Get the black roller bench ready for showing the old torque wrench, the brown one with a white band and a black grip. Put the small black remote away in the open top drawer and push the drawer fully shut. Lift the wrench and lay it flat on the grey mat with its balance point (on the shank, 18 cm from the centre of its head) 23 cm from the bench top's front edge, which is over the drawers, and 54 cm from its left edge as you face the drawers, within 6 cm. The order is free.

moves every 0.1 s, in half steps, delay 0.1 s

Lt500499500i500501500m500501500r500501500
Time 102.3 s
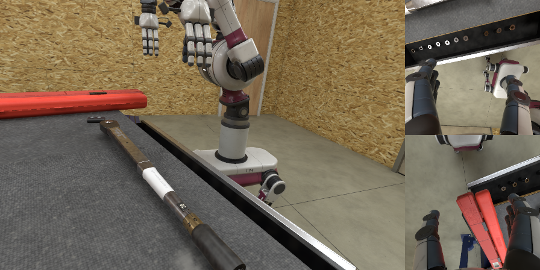C520 R442506517501600500532500405126t500425645i523574647m500574647r477574647e464442594 L493505422501600500468500595126t500576645i523426647m500426647r477426647e502440501

L494502501t500491500i500509500m500509500r500509500
L483506506t500488500i500512500m500512500r500512500e483512506
L464510509t500489500i500511500m500511500r500511500e483512508
L448516513t500491500i500511500m500511500r500511500e493504505
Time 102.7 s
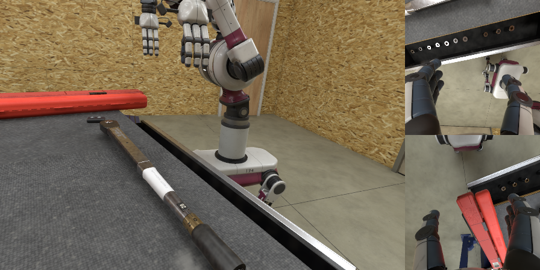C520 R442506517501600500532500405126t500425645i523574647m500574647r477574647e464442594 L490506423501600500467500595113t500566645i523436647m500436647r477436647e500441501

L435520515t500493500i500511500m500511500r500511500e500500502
L427524518t500494500i500511500m500511500r500511500e496504501
L419526519t500494500i500511500m500511500r500511500e490508499
L415526519t500493499i500511500m500511500r500511500e486510496
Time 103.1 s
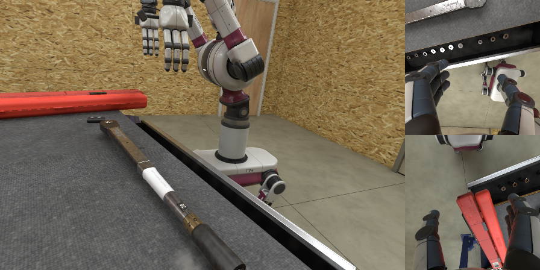C520 R442506517501600500532500405126t500425645i523574647m500574647r477574647e464442594 L476511426501600500467500595092t500558646i523449647m500449647r477449647e499442502

L417526519500502502500t500492499i500504500m500504500r500504500e483512494
L418526521t500491499i500504500m500504500r500504500e483512492
L418526521t500491500i500503500m500503500r500503500
L419526519t500499500i500502500m500502500r500502500
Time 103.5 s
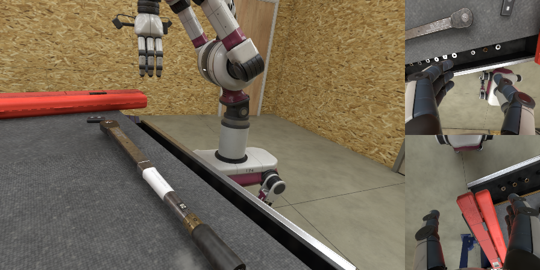C520 R442506517501600500532499405126t500425645i523574647m500574647r477574647e464442594 L458516431501600500468501595076t500550645i523456647m500456647r477456647e495445501

L419526519t500488499i500509499m500509499r500509499e473524488
L421528520t500496500i500501500m500501500r500501500e478520481
L421526520t500496500
L418524521
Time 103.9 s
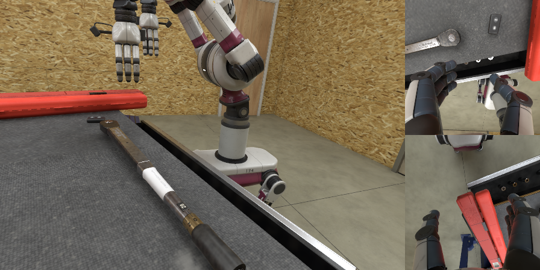C520 R442506517501600500532500405126t500425645i523574647m500574647r477574647e464442594 L439523435501600500468501595065t500543645i523460647m500460647r477460647e487451498

L418526521500502502500i500499500m500499500r500499500
L419528517
L427538514
L438552514
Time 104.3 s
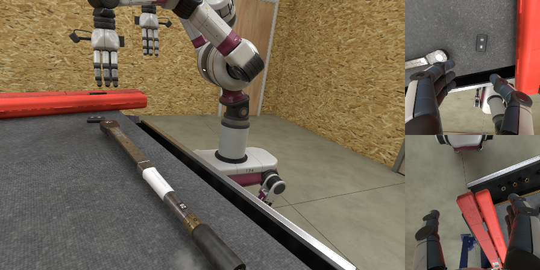C520 R442506517501600500532499405126t500425645i523574647m500574647r477574647e464442594 L423529440501600500469501595066t500543645i523459647m500459647r477459647e480460495

L450558509
L461556507
L473544504
L484528502
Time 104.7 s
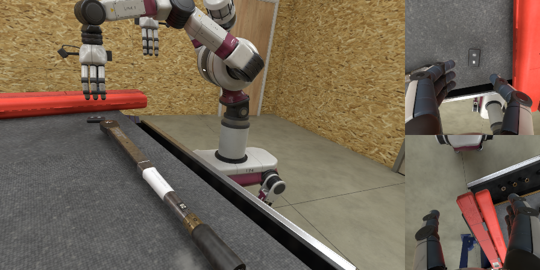C520 R442506517501600500532499405126t500425645i523574647m500574647r477574647e464442594 L414539441501600500469501595066t500543645i523459647m500459647r477459647e475467492

L492514501
hold
hold
L500502500t500499500i500501500m500501500r500501500
L500510500t500495500i500505500m500505500r500505500
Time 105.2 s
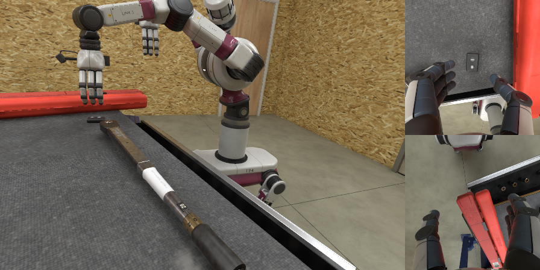C520 R442506517501600500532499405126t500425645i523574647m500574647r477574647e464442594 L413542441500600500469500595066t500543645i523459647m500459647r477459647e474470492

L500522500
L498538500t500499500i500500499m500500499r500500499
L498550498500498500500t500493499i500503499m500503499r500503499
L498552498t500498500i500501500m500501500r500501500
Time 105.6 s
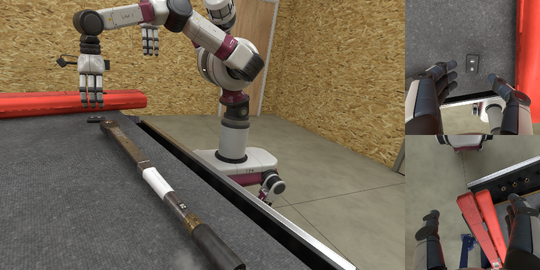C520 R442506517501600500532499405126t500425645i523574647m500574647r477574647e464442594 L413548442500600500469500595060t500540645i523462646m500462646r477462646e472473491

L498548500500498500500t500494499i500504500m500504500r500504500
L498536502t500501500i500501500m500501500r500501500
L498524500t500501500
Li500499500m500499500r500499500
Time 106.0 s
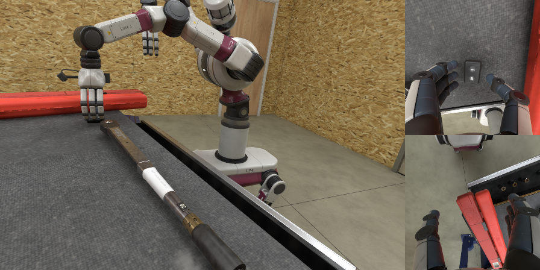C520 R442506517501600500532499405126t500425645i523574647m500574647r477574647e464442594 L412556441501600500468500595053t500536644i523465646m500465646r477465646e471475491

hold
hold
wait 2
L500502500
L500504500
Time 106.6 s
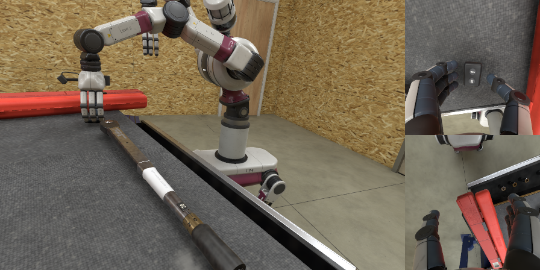C520 R442506517501600500532499405126t500425645i523574647m500574647r477574647e464442594 L412558441500600500468500595055t500537645i523464646m500464646r477464646e471476490

L500506500
L500506500
L500506500
L500504500
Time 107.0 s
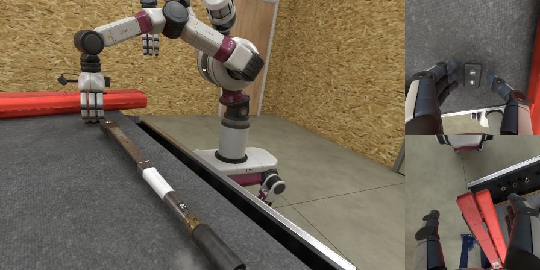C520 R442506517501600500532499405126t500425645i523574647m500574647r477574647e464442594 L412559441500600500468500595055t500537645i523464646m500464646r477464646e471477490

L500504500
L500504500
L500504500
L500504500
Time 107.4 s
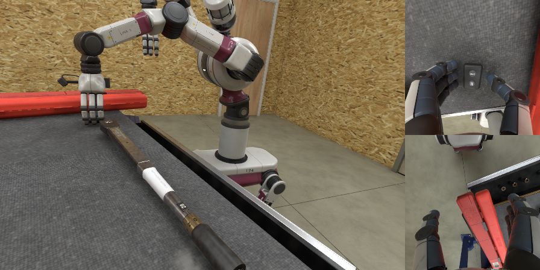C520 R442506517501600500532499405126t500425645i523574647m500574647r477574647e464442594 L412560441500600500468500595055t500537645i523464646m500464646r477464646e470477490

L500506500
L500508500
L500500500r500500501
Lm500500501
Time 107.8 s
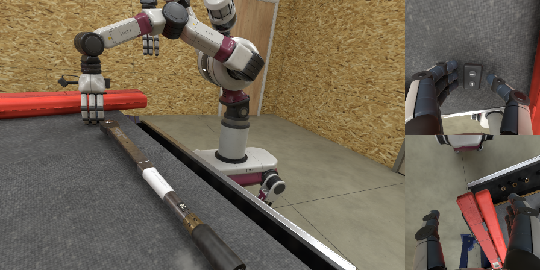C520 R442506517501600500532499405126t500425645i523574647m500574647r477574647e464442594 L412560441500600499468501595055t500537645i523465646m500465646r477465646e470477490

hold
hold
Lr500499500
hold
hold
L500500500
Lm500500499
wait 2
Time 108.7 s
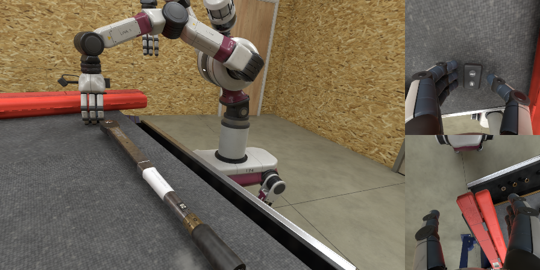C520 R442506517501600500532499405126t500425645i523574647m500574647r477574647e464442594 L412560441500600500468501595055t500537645i523464646m500465646r477464647e470477490

Lt500492500i500508500m500508500r500509500
Lt500488501i500512501m500511501r500512500
Lt500488500i500512500m500511500r500512499
L500500500t500488500i500512500m500512500r500513500
Lt500497500i500502500m500502500r500502500
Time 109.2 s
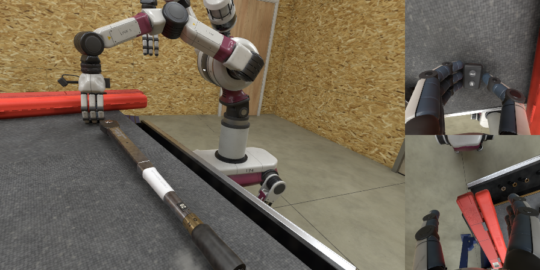C520 R442506517501600500532499405126t500425645i523574647m500574647r477574647e464442594 L412560441500600500468500595035t500527645i523475647m500475647r477475646e470477490

Lt500494498i500502499m500502499r500502499
Lt500488496i500504498m500504498r500504498
Lt500487495i500506498m500506498r500506498
Lt500487496i500508498m500507498r500508498
hold
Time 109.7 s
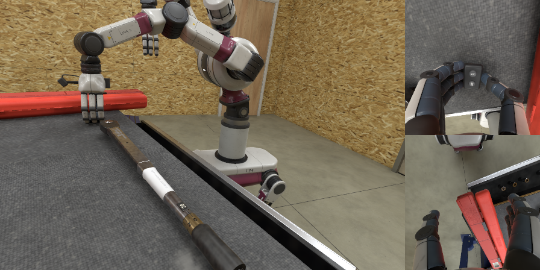C520 R442506517501600500532499405126t500425645i523574647m500574647r477574647e464442594 L412560441500600500468500595032t500525645i523476646m500476646r477476646e470477490

hold
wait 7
L500490500
L500476498500502500500
L500458498500504500500
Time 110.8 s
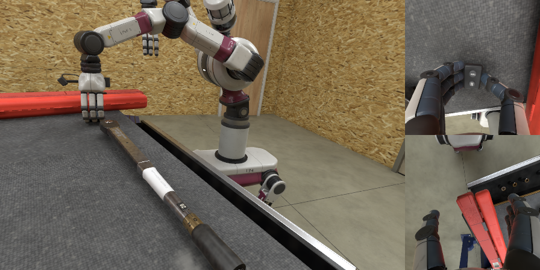C520 R442506517501600500532499405126t500425645i523574647m500574647r477574647e464442594 L412558441500600500468500595031t500525645i523476646m500476646r477476646e471477490

L502448500500506500500
L506448499500512500500
L512456498502520498500
L521472495502528498500
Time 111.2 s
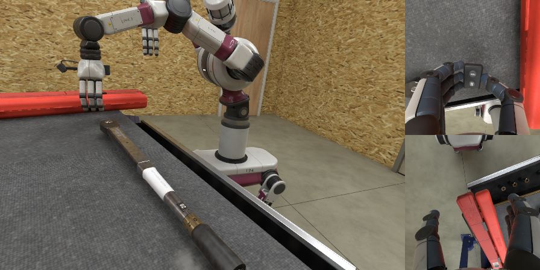C520 R442506517501600500532499405126t500425645i523574647m500574647r477574647e464442594 L413548441500600500475500597031t500525645i523476646m500476646r477476646e473472490

L527488494500532500500
L531496496500536500500
L531496496500536500500
L531496494500536500500
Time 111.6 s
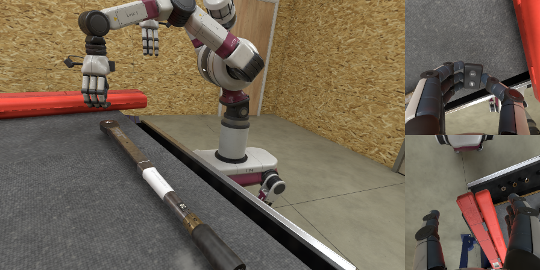C520 R442506517501600500532499405126t500425645i523574647m500574647r477574647e464442594 L419545440500600500502500600031t500525645i523476646m500476646r477476646e477465490

L531496494500536500500
L533496494500536498500
L533496494500536498500
L533498494500536500500e518478502
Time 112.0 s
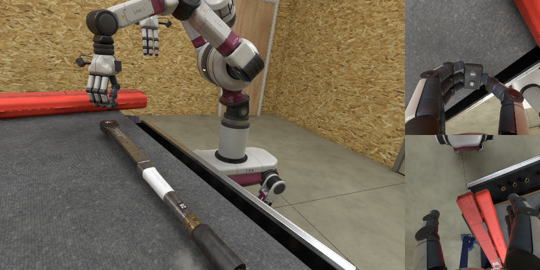C520 R442506517501600500532499405126t500425645i523574647m500574647r477574647e464442594 L425544439501600500525500597031t500525645i523476646m500476646r477476646e480460489

L531498494500536500500
L531496496500536500500
L531498494500536498500
L533496494500536498500
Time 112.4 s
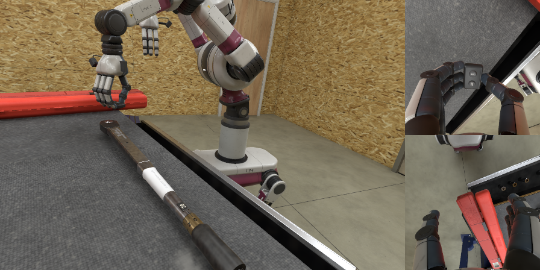C520 R442506517501600500532499405126t500425645i523574647m500574647r477574647e464442594 L432544438500600500550500587031t500525645i523476646m500476646r477476646e484456489

L531496494500536500500
L531496494500536500500
L531496494500536500500
L533496494500536500500
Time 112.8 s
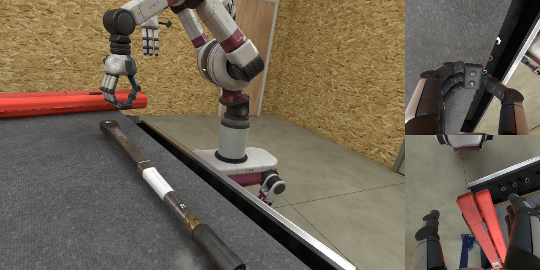C520 R442506517501600500532499405126t500425645i523574647m500574647r477574647e464442594 L439543437500600500571500570031t500525645i523476646m500476646r477476646e489451486

L533496494500536500500
L533496494500536498500
L533498492500536498500
L534502488500536500500
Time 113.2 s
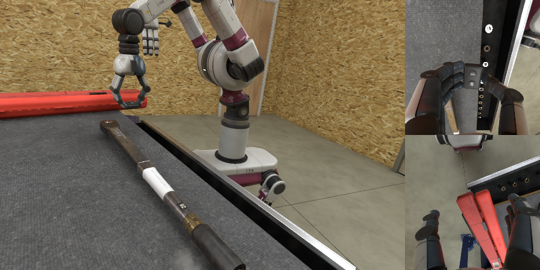C520 R442506517501600500532499405126t500425645i523574647m500574647r477574647e464442594 L447543435500600499589500546031t500525645i523476646m500476646r477476646e497445482

L534506488500536500500
L534506488500536500500
L536506489500538500500
L536506487500536500500e527490479
